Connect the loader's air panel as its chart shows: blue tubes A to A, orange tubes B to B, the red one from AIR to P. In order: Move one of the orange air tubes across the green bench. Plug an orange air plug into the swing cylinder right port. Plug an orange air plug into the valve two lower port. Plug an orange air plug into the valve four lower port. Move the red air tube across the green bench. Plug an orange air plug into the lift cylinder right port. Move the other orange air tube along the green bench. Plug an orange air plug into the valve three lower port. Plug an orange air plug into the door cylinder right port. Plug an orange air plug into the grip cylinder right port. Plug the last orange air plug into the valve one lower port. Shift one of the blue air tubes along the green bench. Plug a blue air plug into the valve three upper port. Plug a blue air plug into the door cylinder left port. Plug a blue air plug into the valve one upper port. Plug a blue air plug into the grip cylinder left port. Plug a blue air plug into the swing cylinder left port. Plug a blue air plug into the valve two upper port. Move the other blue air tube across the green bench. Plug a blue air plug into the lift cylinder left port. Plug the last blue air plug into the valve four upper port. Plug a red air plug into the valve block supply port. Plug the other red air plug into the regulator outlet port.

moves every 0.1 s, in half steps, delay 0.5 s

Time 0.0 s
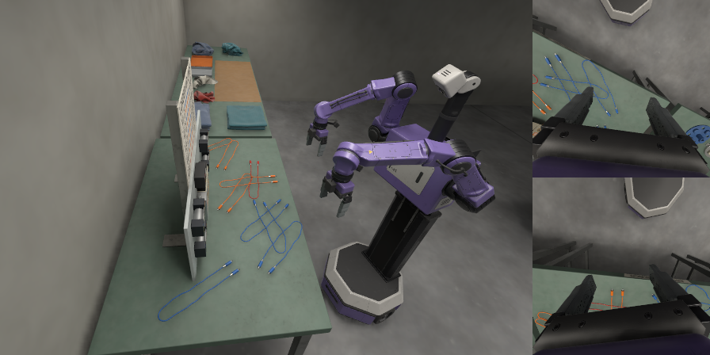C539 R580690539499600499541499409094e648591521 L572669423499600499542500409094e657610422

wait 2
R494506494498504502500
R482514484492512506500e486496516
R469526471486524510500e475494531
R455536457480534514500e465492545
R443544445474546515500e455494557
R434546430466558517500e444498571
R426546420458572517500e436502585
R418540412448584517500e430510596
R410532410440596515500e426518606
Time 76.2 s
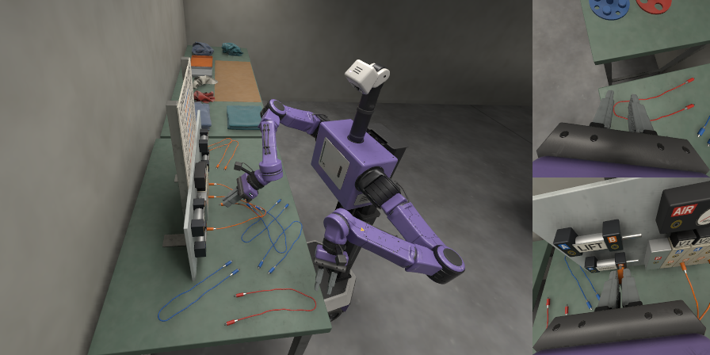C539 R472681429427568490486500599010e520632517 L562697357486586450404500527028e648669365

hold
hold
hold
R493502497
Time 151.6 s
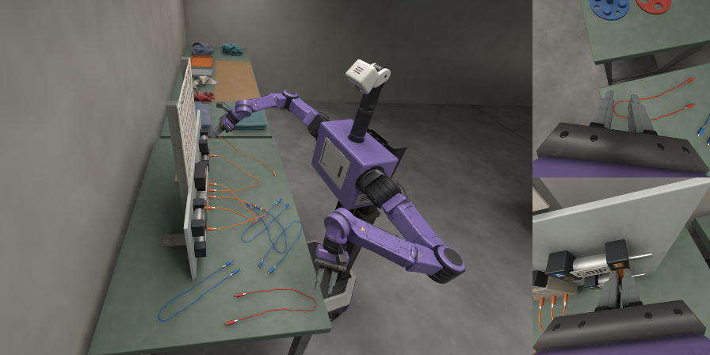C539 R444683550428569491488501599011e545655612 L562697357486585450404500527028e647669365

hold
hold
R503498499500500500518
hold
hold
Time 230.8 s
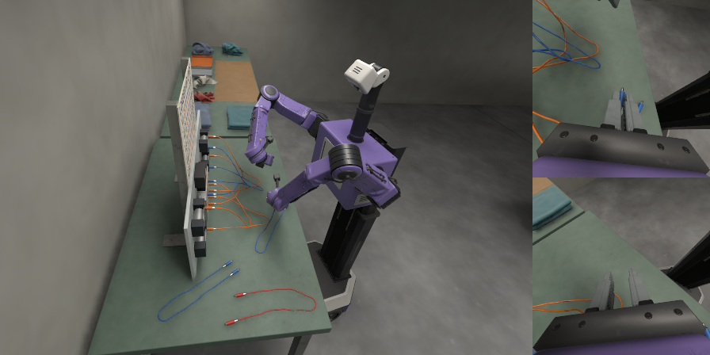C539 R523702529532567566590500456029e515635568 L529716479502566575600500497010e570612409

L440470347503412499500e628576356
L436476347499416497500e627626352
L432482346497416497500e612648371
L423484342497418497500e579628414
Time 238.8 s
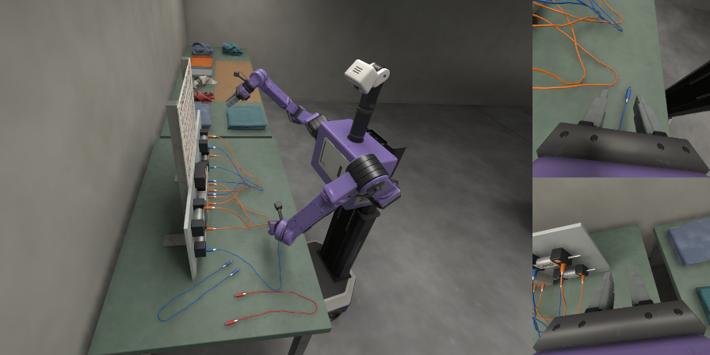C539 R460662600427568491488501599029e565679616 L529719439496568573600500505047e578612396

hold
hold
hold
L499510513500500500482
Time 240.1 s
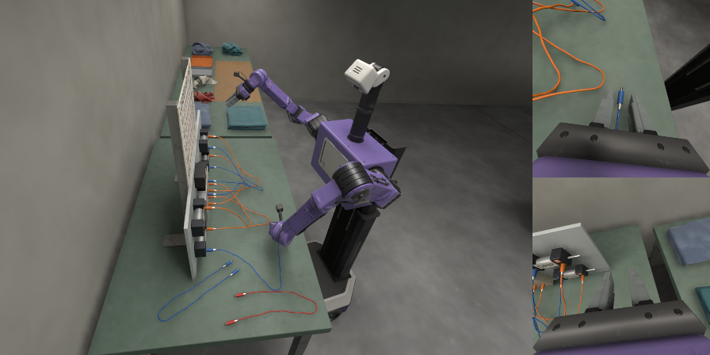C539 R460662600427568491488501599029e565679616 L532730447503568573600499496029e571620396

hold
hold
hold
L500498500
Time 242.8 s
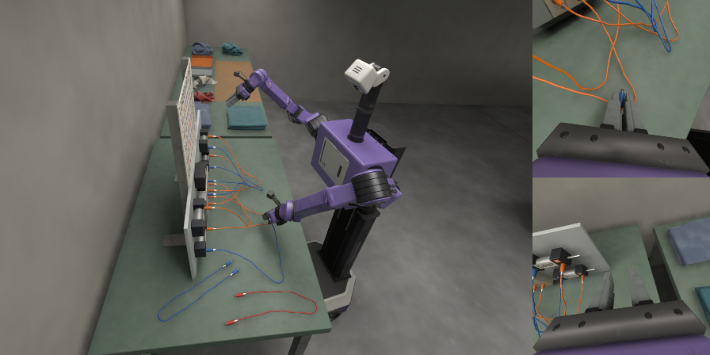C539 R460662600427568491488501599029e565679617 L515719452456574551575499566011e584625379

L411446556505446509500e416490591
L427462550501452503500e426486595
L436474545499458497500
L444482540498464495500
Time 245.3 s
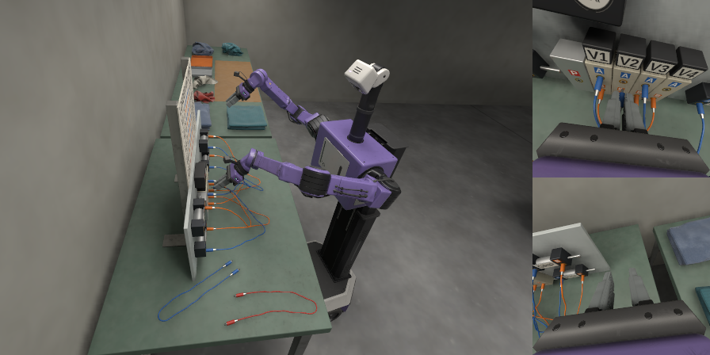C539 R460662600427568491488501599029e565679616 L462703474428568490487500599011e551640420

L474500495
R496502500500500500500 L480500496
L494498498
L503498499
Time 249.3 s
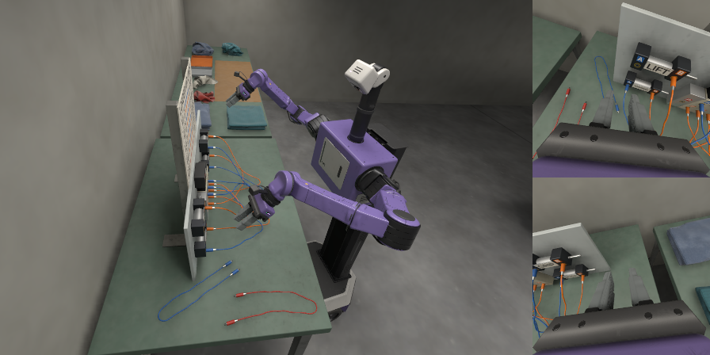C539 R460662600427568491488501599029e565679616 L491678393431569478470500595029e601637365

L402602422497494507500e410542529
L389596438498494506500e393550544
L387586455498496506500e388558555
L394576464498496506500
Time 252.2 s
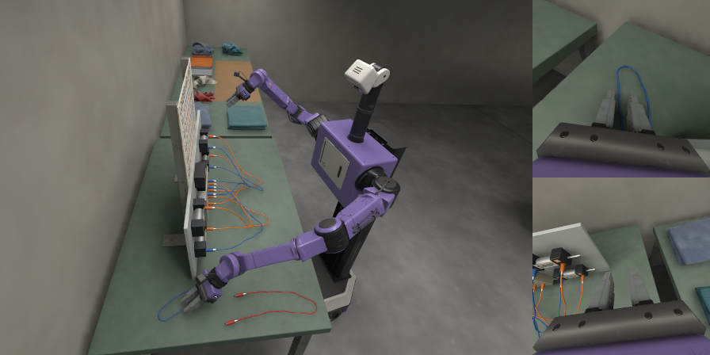C539 R460662600427568491488501599029e565679616 L452733356430562464454500589025e565666385

hold
L500500500
L504484500e510494487
L510466502
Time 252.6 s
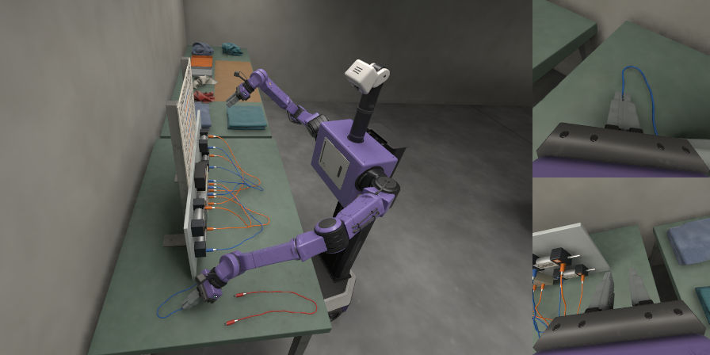C539 R460662600427568491488501599029e565679616 L452733356431563464454500589002e565666385

L521444507501502498500
L535432515502504496500
L547430522502506494500
L557432530506508492500e558446450
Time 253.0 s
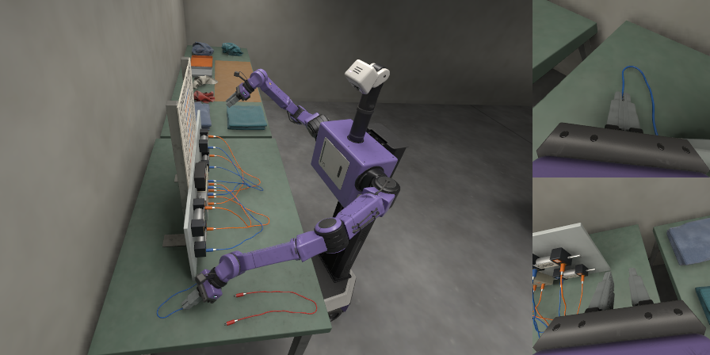C539 R460662600427568491488501599029e565679616 L452733356431563465454500589002e566665385

L568430539507510488500e568446451
L580426547509512484500e577448452
L590422555508514482500
L594418559509516480500
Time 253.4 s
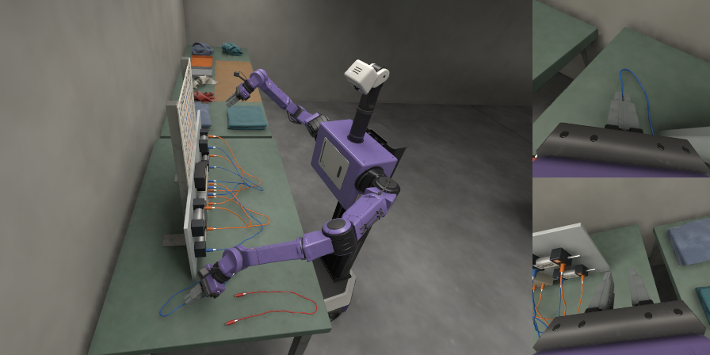C539 R460662600427568491488501599029e565679616 L457723358431564466456500590002e572658378

L596418562509516480500
L594420561509516480500
L583428554506514481500e564474481
L572434545505514483500
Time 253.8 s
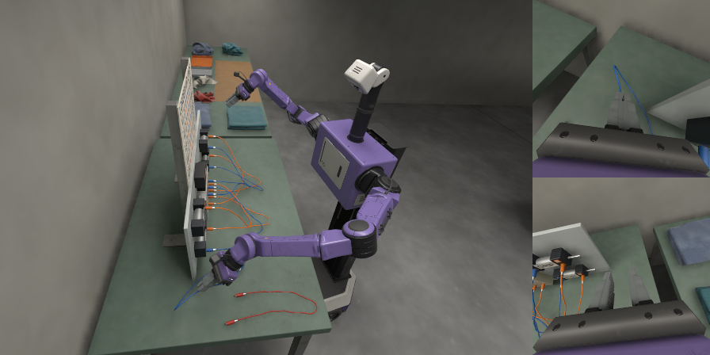C539 R460662600427568491488501599029e565679616 L469711364434570472461500592002e584649370

L554438536504512484500
L540438528504510486500
L528436521503506488500
L520434515502506490500
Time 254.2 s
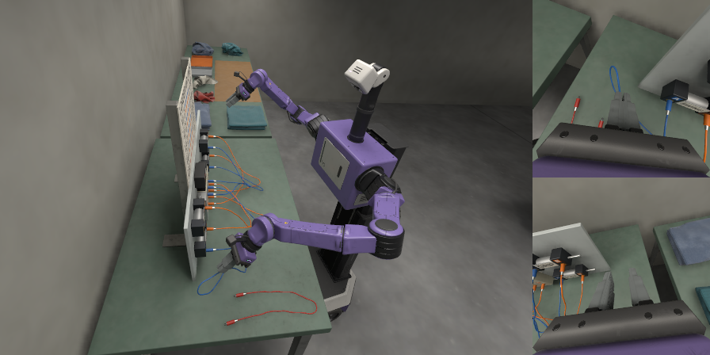C539 R460662600427568491488501599029e565679616 L484698374440577481469500595002e596642365

L514430508503504493500
L513428505503506493500
L513430505
L517430507500504494500
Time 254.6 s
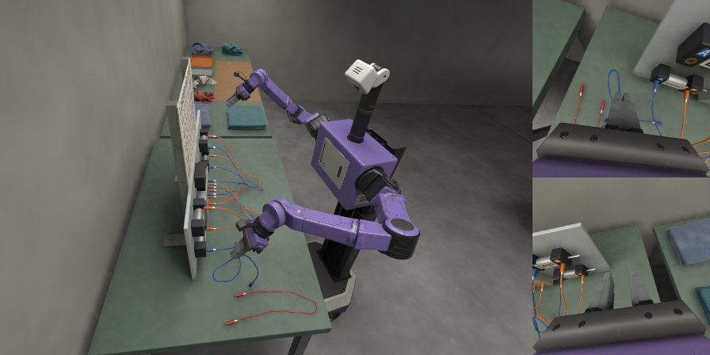C539 R460662600427568491488501599029e565679616 L491689378444582485474500597002e601640364

L521422507501504492500
L530412506502506490500e508476508
L539402505502506490500e512476507
L544402503502506490500
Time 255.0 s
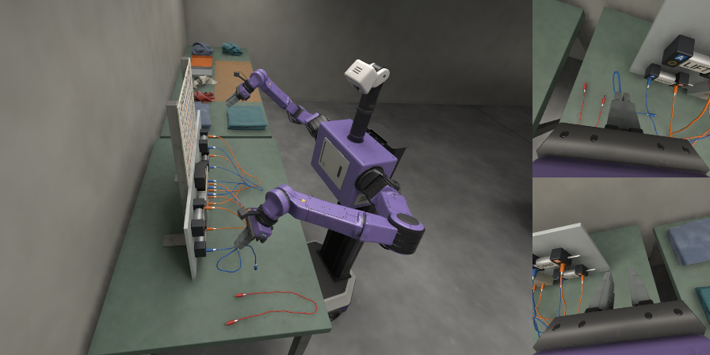C539 R460662600427568491488501599029e565679616 L494676380448584488478500597002e603635366

L540414502501504492500
L532436502
L519462501502502496500
hold
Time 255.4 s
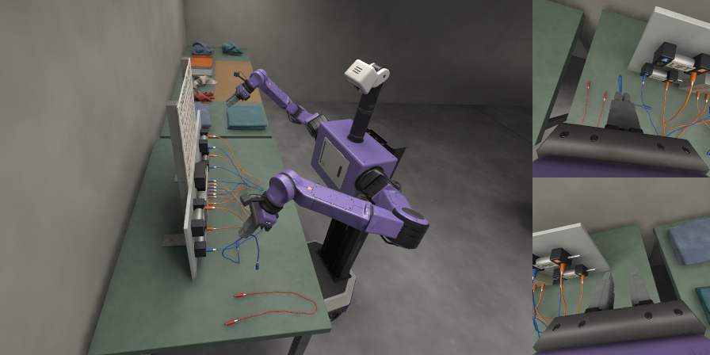C539 R460662600427568491488501599029e565679616 L499662381451587490480500598002e604631367

L503494499501500498500
hold
hold
hold
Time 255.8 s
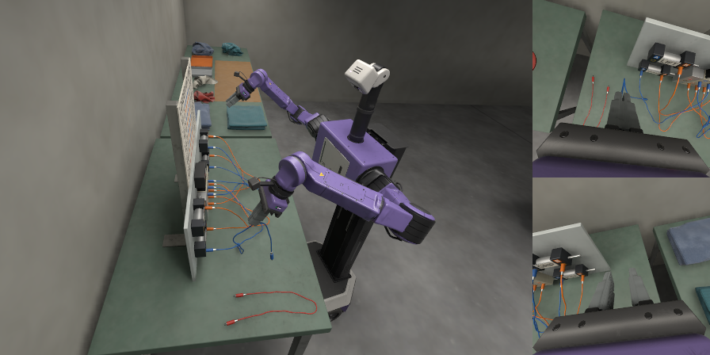C539 R460662600427568491488501599029e565679616 L504650381454588492482500598002e607627368

hold
hold
hold
hold
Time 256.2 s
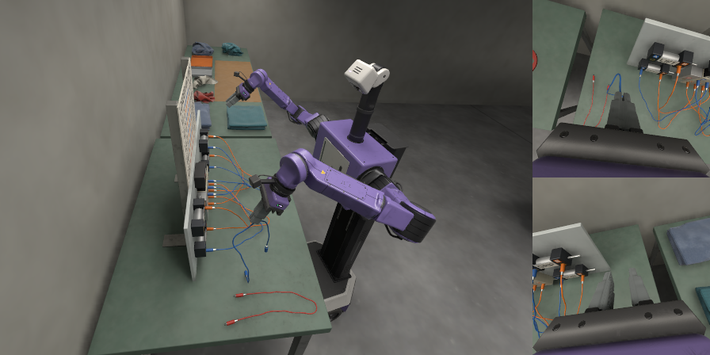C539 R460662600427568491488501599029e565679616 L505650381455589492482500598002e606627368

hold
hold
hold
hold
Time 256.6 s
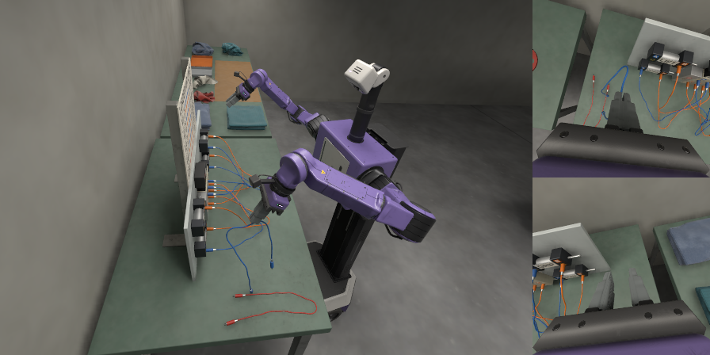C539 R460662600427568491488501599029e565679616 L505650381455589492482500598002e606627368

hold
hold
hold
hold
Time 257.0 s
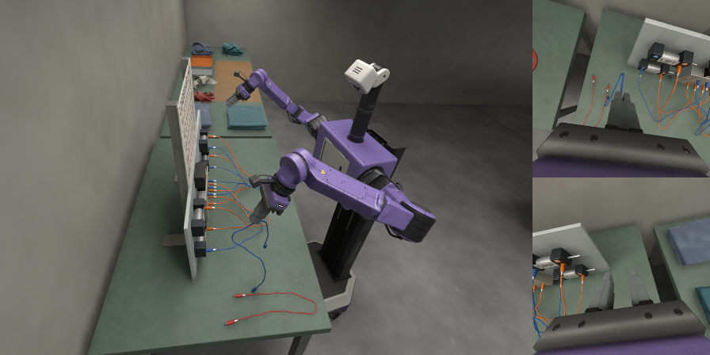C539 R460662600427568491488501599029e565679616 L505650381455589492482500598002e606627368

hold
hold
hold
hold
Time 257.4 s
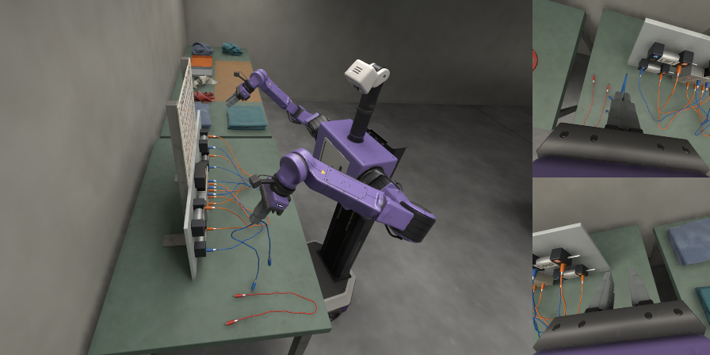C539 R460662600427568491488501599029e565679616 L505650381455589492482500598002e606627368

hold
hold
hold
hold
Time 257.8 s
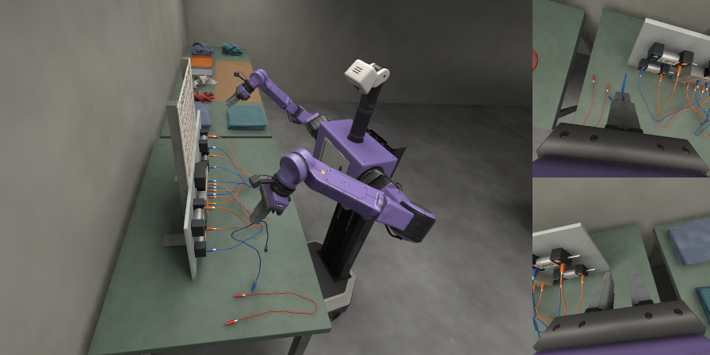C539 R460662600427568491488501599029e565679616 L505650381455589492482500598002e606627368

hold
hold
hold
hold
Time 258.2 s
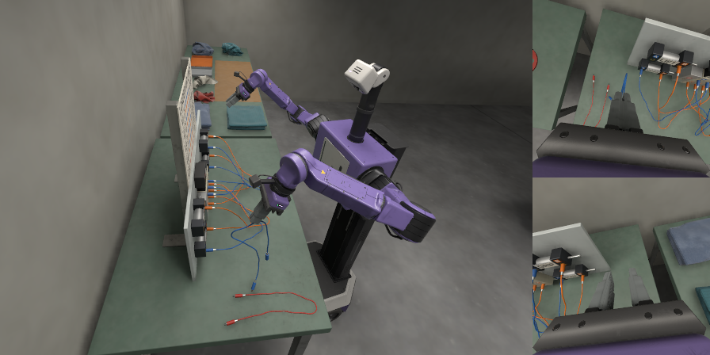C539 R460662600427568491488501599029e565679616 L505650381455589492482500598002e606627368

hold
hold
hold
hold
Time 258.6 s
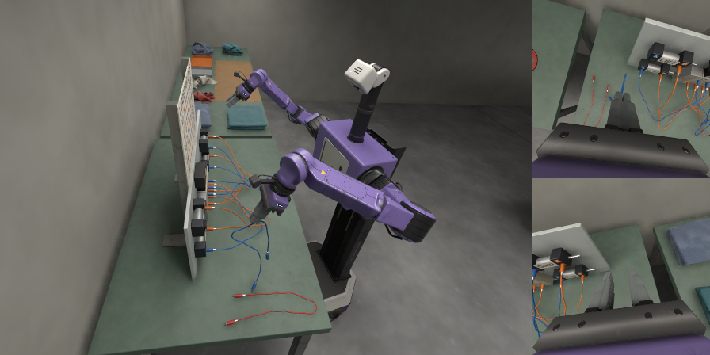C539 R460662600427568491488501599029e565679616 L505650381455589492482500598002e606627368

hold
hold
hold
hold
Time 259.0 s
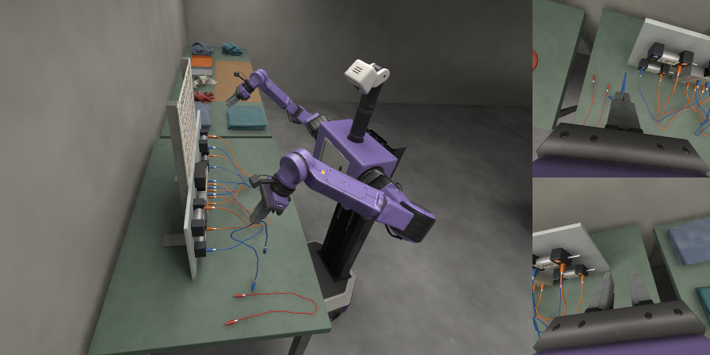C539 R460662600427568491488501599029e565679616 L505650381455589492482500598002e606627368

hold
hold
hold
hold
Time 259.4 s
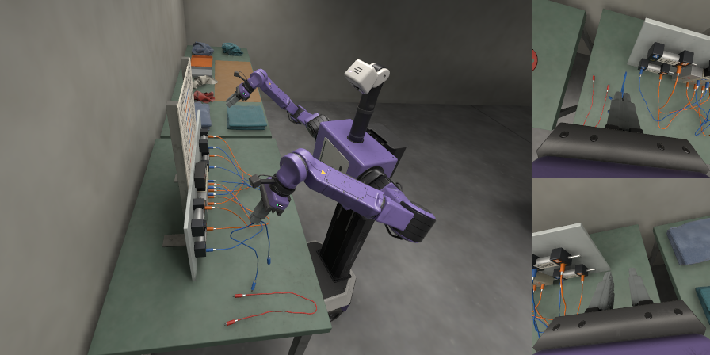C539 R460662600427568491488501599029e565679616 L505650381455589492482500598002e606627368

hold
hold
hold
hold
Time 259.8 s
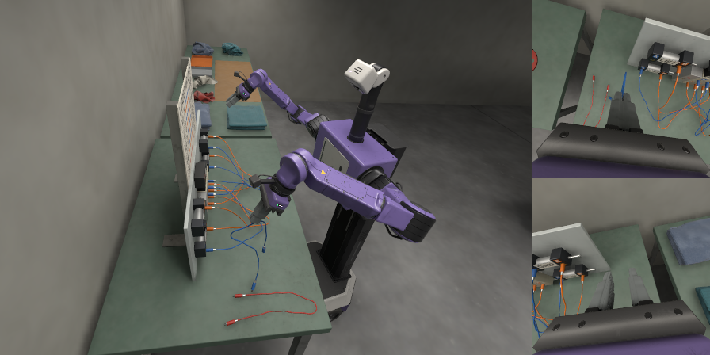C539 R460662600427568491488501599029e565679616 L505650381455589492482500598002e606627368

hold
hold
hold
hold
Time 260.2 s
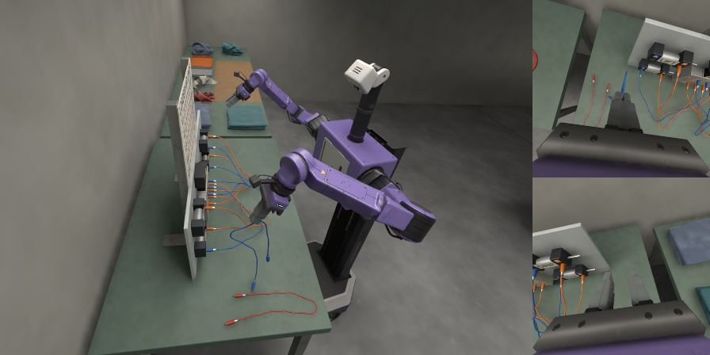C539 R460662600427568491488501599029e565679616 L505650381455589492482500598002e606627368

hold
hold
hold
hold
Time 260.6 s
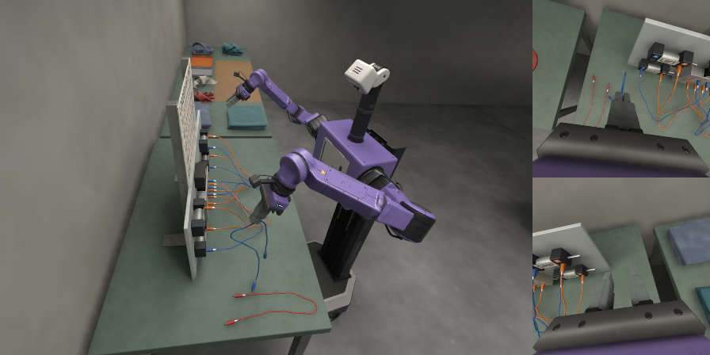C539 R460662600427568491488501599029e565679616 L505650381455589492482500598002e606627368

hold
hold
hold
hold
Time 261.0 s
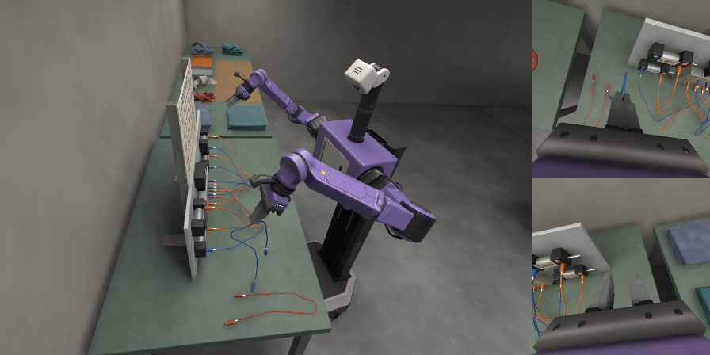C539 R460662600427568491488501599029e565679616 L505650381455589492482500598002e606627368

hold
hold
hold
hold
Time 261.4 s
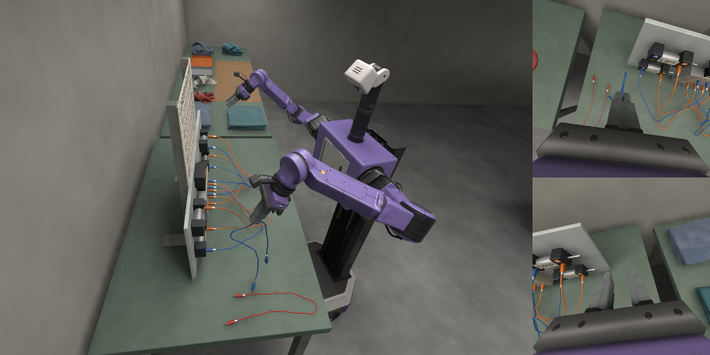C539 R460662600427568491488501599029e565679616 L505650381455589492482500598002e606627368

hold
hold
hold
hold
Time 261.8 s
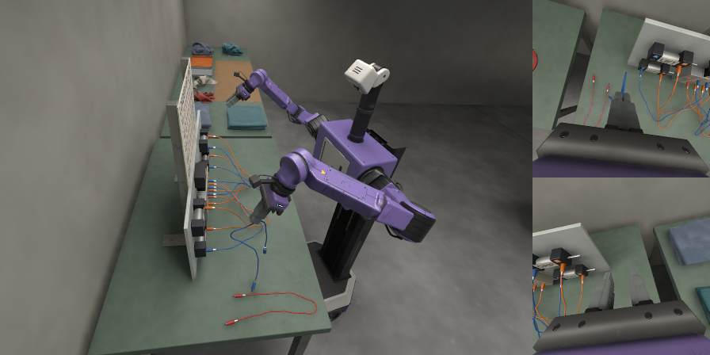C539 R460662600427568491488501599029e565679616 L505650381455589492482500598002e606627368

hold
hold
hold
hold
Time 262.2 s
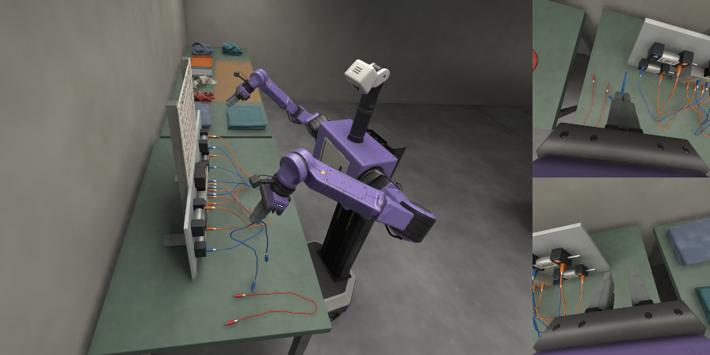C539 R460662600427568491488501599029e565679616 L505650381455589492482500598002e606627368

hold
hold
hold
hold
